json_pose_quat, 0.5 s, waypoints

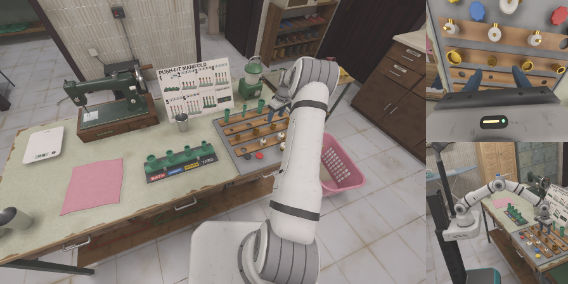R 709 -167 123, -1 0 -100, -55 83 1, 68. Camera -1 151 805, 62 1 -78, 1 -100 0
{"arm": {"position": [0.709, -0.167, 0.123], "rotation": [0.003, 0.289, -0.957, -0.003], "gripper": 0.068}}

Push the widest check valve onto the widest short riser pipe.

{"arm": {"position": [0.758, -0.277, 0.093], "rotation": [0.002, 0.288, -0.958, 0.000]}}
